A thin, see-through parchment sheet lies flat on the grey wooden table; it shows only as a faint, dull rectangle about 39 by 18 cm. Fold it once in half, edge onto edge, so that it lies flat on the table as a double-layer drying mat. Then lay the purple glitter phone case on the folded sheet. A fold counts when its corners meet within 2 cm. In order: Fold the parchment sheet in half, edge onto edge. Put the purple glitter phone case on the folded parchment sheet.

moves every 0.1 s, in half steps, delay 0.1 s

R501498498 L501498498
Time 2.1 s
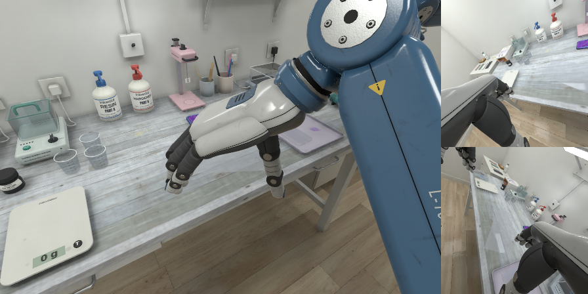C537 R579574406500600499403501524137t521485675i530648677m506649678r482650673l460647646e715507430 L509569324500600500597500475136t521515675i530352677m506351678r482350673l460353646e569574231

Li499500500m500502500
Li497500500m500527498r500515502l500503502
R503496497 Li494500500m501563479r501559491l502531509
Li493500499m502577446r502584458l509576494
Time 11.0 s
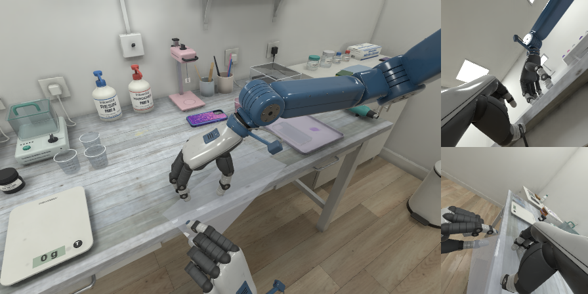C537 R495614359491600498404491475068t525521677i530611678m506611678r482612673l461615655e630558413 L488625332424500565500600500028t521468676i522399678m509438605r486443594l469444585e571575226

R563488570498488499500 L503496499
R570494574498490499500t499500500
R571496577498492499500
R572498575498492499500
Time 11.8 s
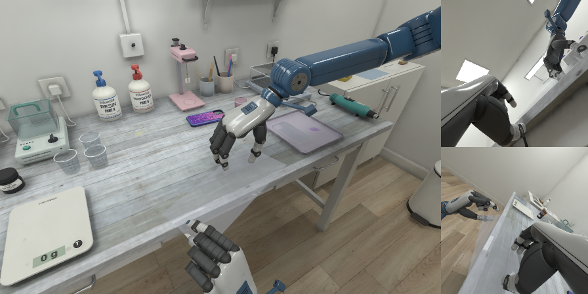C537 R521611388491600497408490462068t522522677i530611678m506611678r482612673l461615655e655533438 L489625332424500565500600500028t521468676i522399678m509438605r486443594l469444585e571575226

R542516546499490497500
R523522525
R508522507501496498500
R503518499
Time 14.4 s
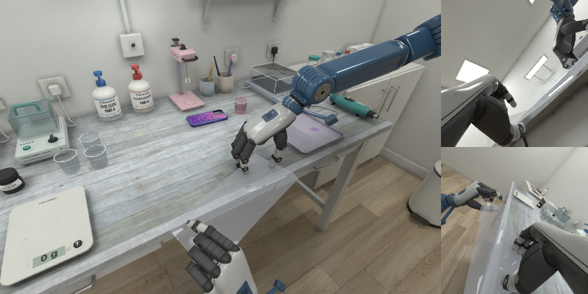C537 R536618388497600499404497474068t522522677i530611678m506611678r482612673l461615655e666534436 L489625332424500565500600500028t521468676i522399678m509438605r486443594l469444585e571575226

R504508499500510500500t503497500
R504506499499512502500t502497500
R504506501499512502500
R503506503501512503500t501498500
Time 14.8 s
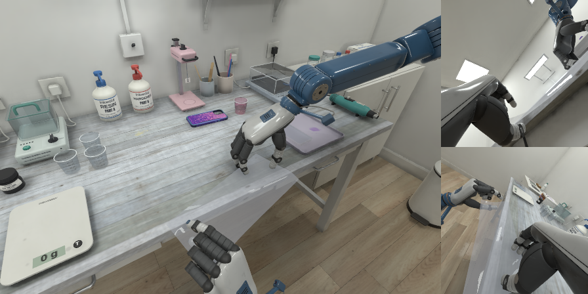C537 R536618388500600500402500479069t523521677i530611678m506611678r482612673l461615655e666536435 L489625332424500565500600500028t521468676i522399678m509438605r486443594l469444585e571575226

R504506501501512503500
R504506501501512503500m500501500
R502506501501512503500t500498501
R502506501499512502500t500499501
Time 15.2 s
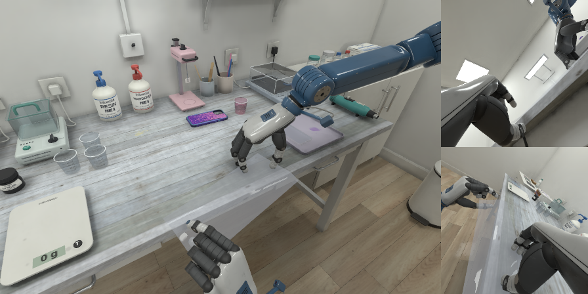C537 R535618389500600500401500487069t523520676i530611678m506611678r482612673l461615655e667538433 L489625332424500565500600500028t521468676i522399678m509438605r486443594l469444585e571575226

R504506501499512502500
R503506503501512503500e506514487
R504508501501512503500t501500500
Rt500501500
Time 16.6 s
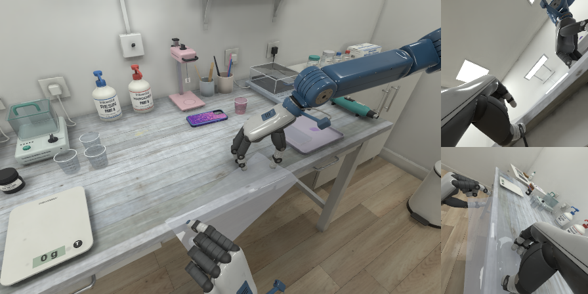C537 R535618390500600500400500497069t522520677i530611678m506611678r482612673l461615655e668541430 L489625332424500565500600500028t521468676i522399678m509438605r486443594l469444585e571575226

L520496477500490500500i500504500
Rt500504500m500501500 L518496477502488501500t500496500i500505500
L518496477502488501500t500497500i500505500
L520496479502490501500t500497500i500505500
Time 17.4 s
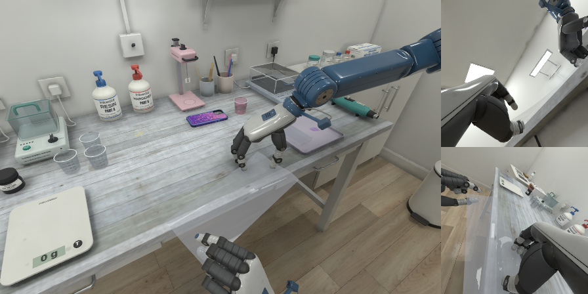C537 R535618390500600500400500498069t521521676i530611678m506612678r482612673l461615655e669541430 L495624324416501554501600500014t522460676i522409678m509439605r486443594l469444585e579579217

L501496498499498502500t500496500i500505500
Lt500496500i500506500
Rt500505501i500500501 L501498498500500500500t499496500i500506500
Rm500499500 L501498498t500496500i501506500
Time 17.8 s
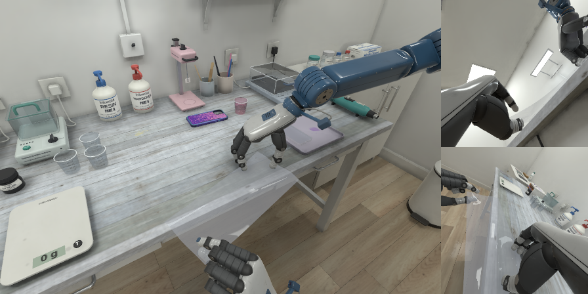C537 R535618390500600500400500498069t521521676i530611678m506612678r482612673l461615655e669541430 L496624323415500552500600500006t522454676i522415678m509438605r486443594l469444585e580579217

Lt500496500i501506500
Rt500505500i501501500 Lt500496500i501506500
Lt500496500i501506500
Rt500505499 Lt500496500i501506499
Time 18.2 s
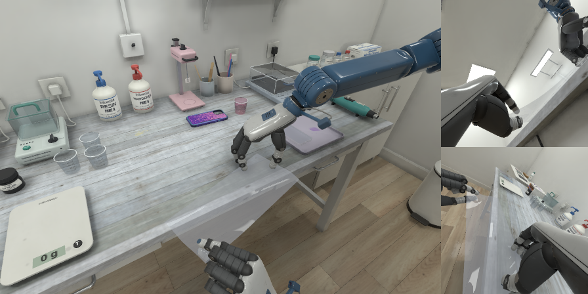C537 R535618390500600500400500498068t521522677i530611679m506611678r482612673l461615655e669541430 L496624323415500553500600500000t522450677i523423679m509438605r486443594l469444585e579579217

Lt500496500i501506498
Lt500496500i500504499
Lt500494500
Ri500501499
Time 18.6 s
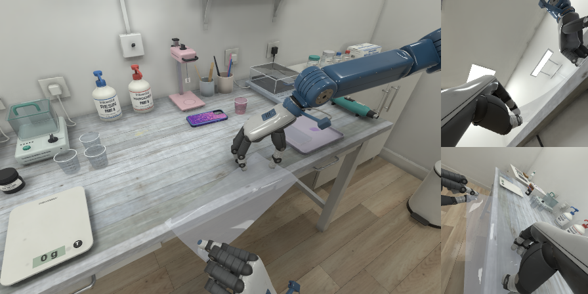C537 R535618390500600500400500498067t521523677i530611678m506611678r482612673l461615655e669541430 L496624323415500553500600500000t521447677i524427678m509438605r486443594l469444585e579579217

Rt500502499i499501499 Lt500492499
Lt501494498
Rt500502500i499500500 Lt501491497i502508497m500500497r500500497l501500497
Rt500502500m500501500 L501500498t501490497i502510497m500501495r500500496l501499496
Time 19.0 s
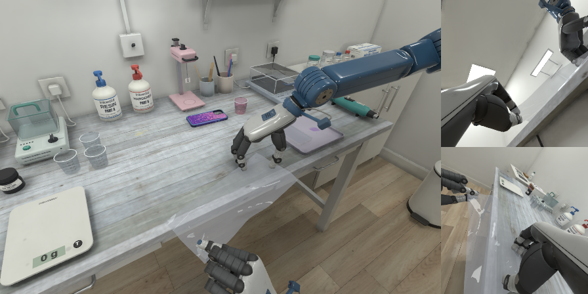C537 R535618390500600500400500497067t521523676i530612677m506610678r482612673l461615655e669541430 L496624323415500553500600500000t521445678i523426679m509438605r486443594l469444585e579579217

Rt500502501i500499501 Lr500500496
Lm500500495r500500496l501499496
Lm500500495r500500496
Rt500501500i501500500 Lr500500496l500499497
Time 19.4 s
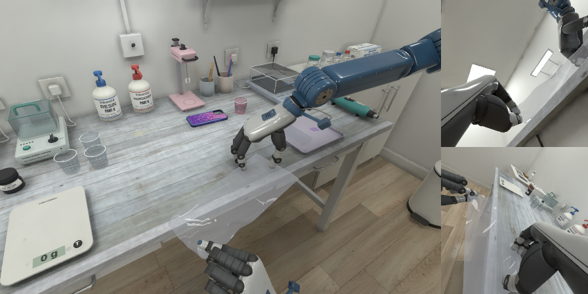C537 R535618390500600500400500497067t521523677i529611678m506611678r482612673l461615655e669541430 L496624323415500553500600500000t521445678i524427678m509439600r486443589l470443580e579579217

Lm500500496r500499496l500499497
R503506499501500503500 Lm500499496r500499496l500499497
R505500497501500511500 L501494498l500499497
R507496498500500519500t499500500 L500492500m500498498r499498498
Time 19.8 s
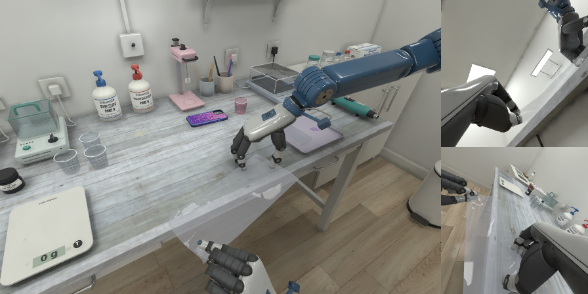C537 R535618390500600500400500498067t521523677i530611678m506611678r482612673l461615655e669541430 L496624323415500553500600500000t521445678i524427678m509439594r486442584l469442576e579579217

R508498501501502515500 L497492501500502500500r499498498
R504500499501504509500 L492494504500504500500m500499499
R499502502501506503500 L485494508500506500500r500499499
R499504504501508503500 L481496513500508500500
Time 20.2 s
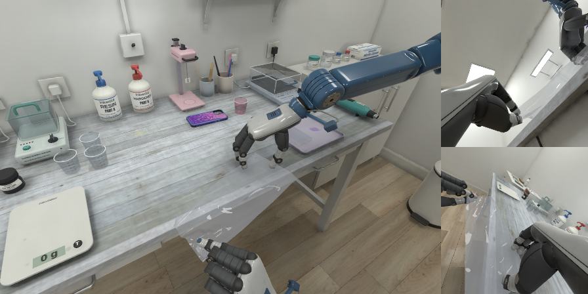C537 R536617390492600500400492499067t521523676i530611678m506611678r482612673l461615655e674541429 L495623324416500554500600500000t521446678i524427678m509437592r486441582l469441574e579578216

R498504506501510503500 L477496518500508500500
R500504506499510502500t499500500 L477496520500508500500
R500504506501510503500 L477496520500510500500
R500504506501510503500 L480500516500510500500
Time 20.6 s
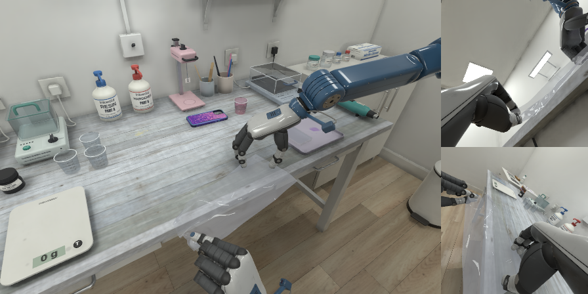C537 R535617391492600500400492505069t521521677i530611678m506611678r482612673l461615655e675544426 L490622327419499558500600500000t520445678i524428678m509437592r486440582l469441574e574577220

R500504506501508503500t499501500 L480498516500508500500
R500504506502508501500 L484498518498508499500
R501504504502506501500t498503501 L485498512498506499500
R501502503501506503500 L490498509500504500500
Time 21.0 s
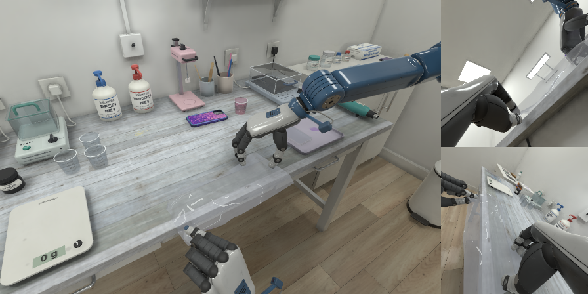C537 R535617393492600500401492511070t523520677i530611678m506611678r482612673l461615655e675546424 L486623332423499563499600500000t520446678i524428678m509437592r486440582l469441574e570575226

Rt498503500
hold
Rt498503499
hold
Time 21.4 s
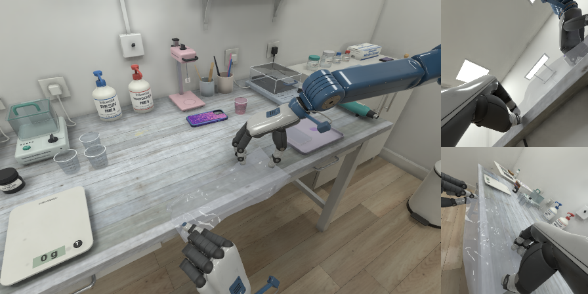C537 R535617393492600500401492513068t522522677i530611678m506611678r482612673l461615655e675547423 L485623333424499565499600500000t520445678i524428678m509437592r486440582l469441574e569574228

hold
L501498498
hold
Rt498501500
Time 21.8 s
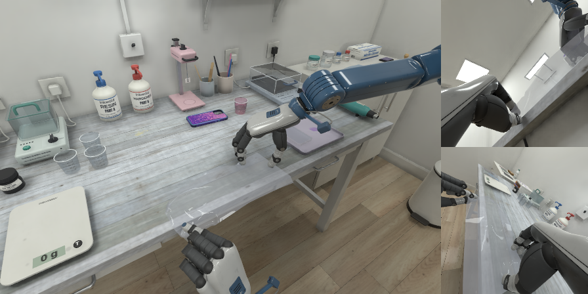C537 R535617393492600501401492513068t521522677i530611678m506611678r482612673l461615655e675547423 L485623333424499565499600500000t520446678i524428678m509437592r486440582l469441574e569574228

hold
hold
hold
hold
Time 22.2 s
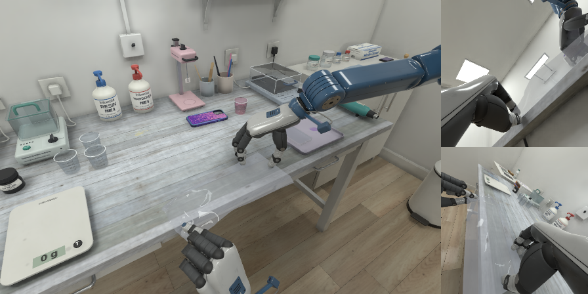C537 R535617393492600501401492513068t521522677i530611678m506611678r482612673l461615655e675547423 L485623333424499565499600500000t520445678i524428678m509437592r486440582l469441574e569574228

Rt499500500
hold
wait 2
R502488501
R503476499502498501500
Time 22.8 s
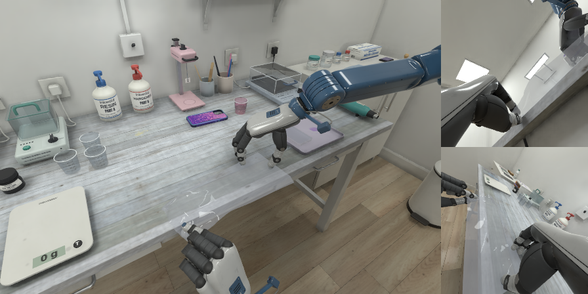C537 R535617393492600501401492513068t521522677i530611678m506611678r482612673l461615655e675547423 L485623333424499565499600500000t520445678i524428678m509437592r486440582l469441574e569574228

R501470498503490499500
R500476494502482494500t501499500
R501482490501476490500
R501484484502470488500
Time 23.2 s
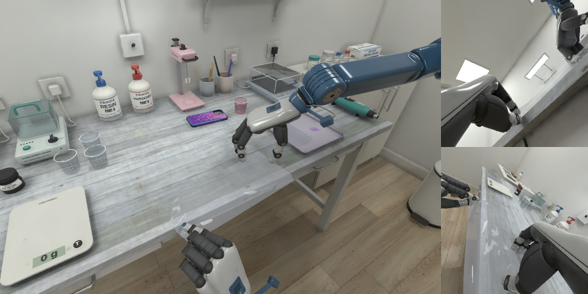C537 R535613393494600501400493507068t520522677i530611678m506611678r482612673l461615655e674543427 L485623333424499565499600500000t520445678i524428678m509437592r486440582l469441574e569574228

R504486480502468488500
R506490477502468488500
R506494475500468487500
R506500475501468485500
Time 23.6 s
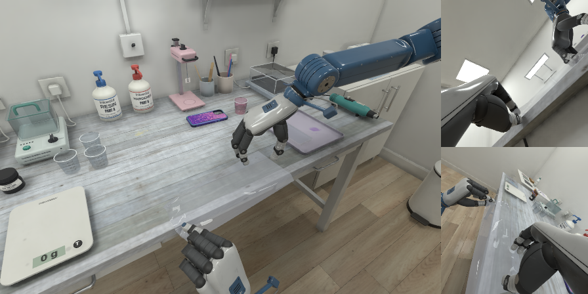C537 R536611390502600503401502485069t521522677i530611678m506611678r482612673l461615655e666535435 L485623333424499565499600500000t520445678i524428678m509437592r486440582l469441574e569574228

R505504479501470485500
R504510480500472487500 L501496498
R501510485499476489500 L501488496496502505500
R501512492501480492500 L501478496492500510500
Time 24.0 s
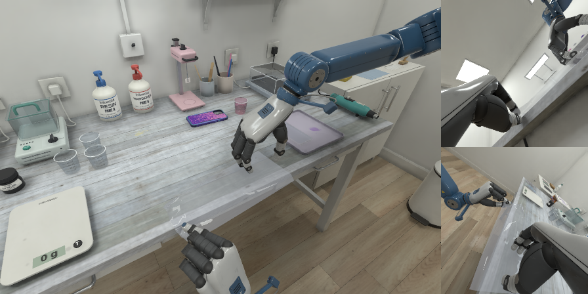C537 R537612386510599506407512464069t521521677i530611678m506611678r482612673l461615655e658533438 L485623333424499565499600500000t520445678i524428678m509437592r486440582l469441574e569574228

R499514496499488496500 L499468496486500516500
R501518496 L501460496484500522500e482492458
R503518499 L503452497480502527500e478490453
R503512497 L509450499479502531500
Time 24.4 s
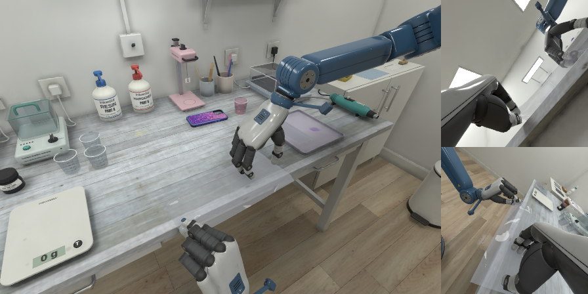C537 R537616385514599507412515455069t521521677i530611678m506611678r482612673l461615655e654534438 L485617333424497564489599491000t520445678i524428678m509437592r486440582l469441574e566573220

R504508499 L509448499478502533500
Ri500502500 L512450502479502531500
L513450504479502531500
L516452508479502531500
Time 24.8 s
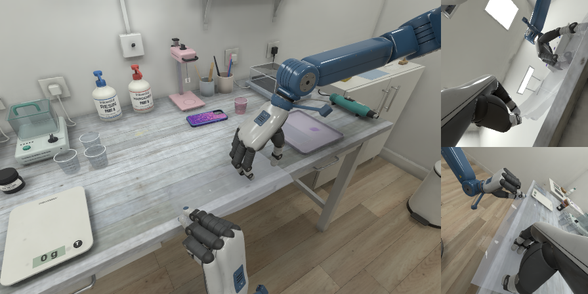C537 R537617384512599506412514455068t521521677i530609678m506611678r482612673l461615655e655534437 L486607334425492565469592476000t519445678i524428678m509437592r486440582l469441574e561570208

Ri499503501 L518452508479502531500
L520454509479504531500
Ri499504501 L521456511477504532500e462468462
L523458514477502532500e455462466
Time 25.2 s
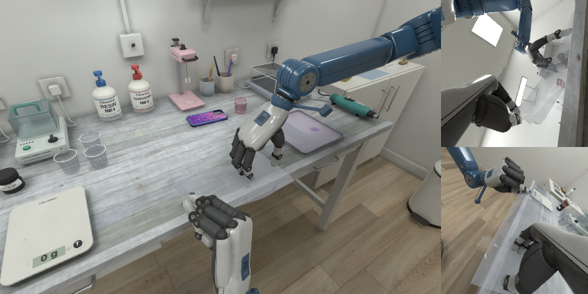C537 R537617384512599506412514455068t521521677i530609678m506611678r482612673l461615655e655534437 L490597336427486567451579462000t519445678i524428678m509437592r486440582l469441574e556566198

L528460516479502531500e458462469
L530460518479504531500e456460473
Ri500505500 L533464520477504530500e455458476
L535466522477502530500e460460480
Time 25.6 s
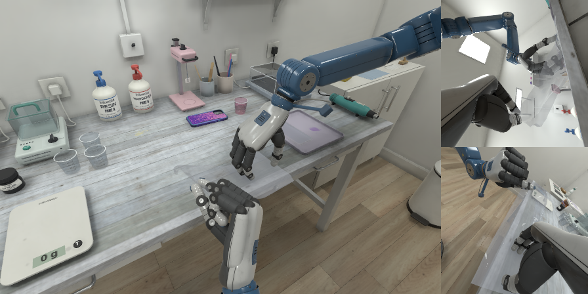C537 R537617384512599505412513455068t521521677i529610678m506611678r482612673l461615655e655534438 L495589340431482570436559451000t519445678i524428678m509437592r486440582l469441574e549559191

Ri501505501 L537468523477502530500e461462483
Ri501505501 L536470525477502530500e460460489
L536474525477502530500e465464490
Ri500506501 L538476525477502530500e466466495
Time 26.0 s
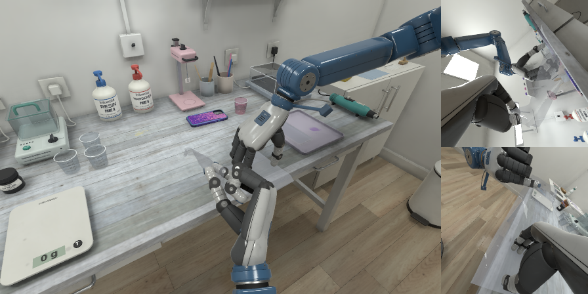C537 R537616384512599506412514455068t521521677i530610678m506611678r482612673l461615655e655534438 L503582345435479573426535443000t519445678i524428678m509437592r486440582l469441574e542552187

L542480527478504528500e466466499
L542482527476504528500e473472499
L542486527475502530500e483482501
L542488527477502530500e485486506
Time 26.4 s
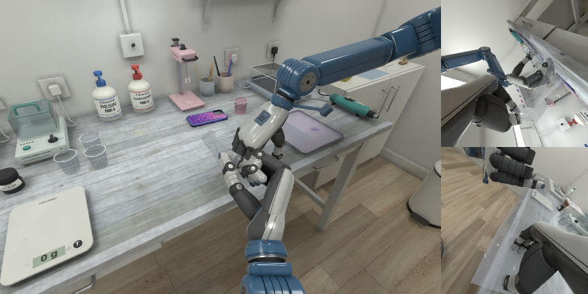C537 R537616385512599506412514455068t521521677i530610678m506611678r482612673l461615655e655534438 L511578351440477576421509440000t519445678i524428678m509437592r486440582l469441574e537547186

Ri500507500 L541492529477502530500e484488511
R503504499 L541494529476502528500e492496512
R506488502 L543498529476500528500e504510512
R513470506 L541500529478500528500
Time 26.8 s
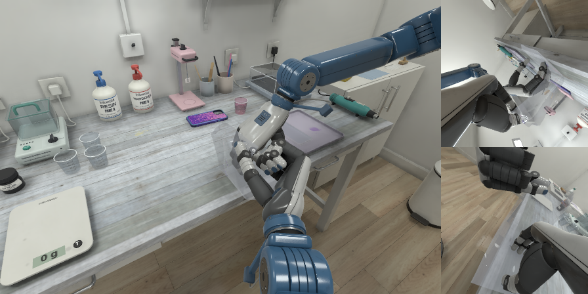C537 R537616385512599506412514455069t521521677i530611678m506611678r482612673l461615655e655534438 L519577358445478580422482441000t519445678i524428678m509437592r486440582l469441574e537546187

R529452520i500500501 L544504527477502530500
R547444535i500496500 L542504527478502528500
R566452554i500495500 L542508525478500528500
R578464562 L540510526478500528500e560558529
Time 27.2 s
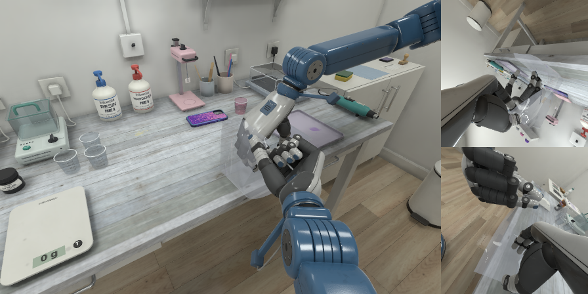C537 R542609389513599507412515455071t521522677i530615679m506611678r482612673l461615655e660525442 L528578364450479584428456446000t519445678i524428678m509437592r486440582l469441574e542553189

R583476568 L540514526477500530500e571564532
R580482565 L538518525478498528500e576562538
R569490557 L533520522478498528500e581560542
R554492546 L533522522478498528500e582556545
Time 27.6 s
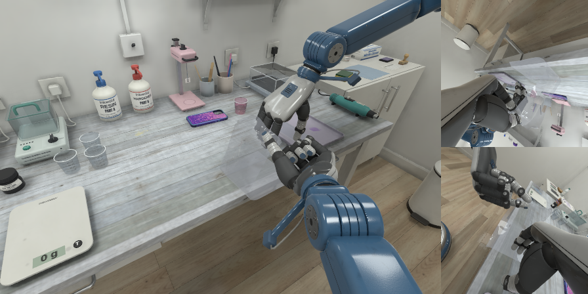C537 R558603402513599507412514455069t521522677i530612678m506611678r482612673l461615655e671499451 L536582370454483587440434455000t518445678i524428678m509437592r486440582l469441574e555564195

R533496526 L531526521478498528500e583552547
L529526520478496528500e583546549
L526526517478496527500e569536546
L523524514482496523500e556528540
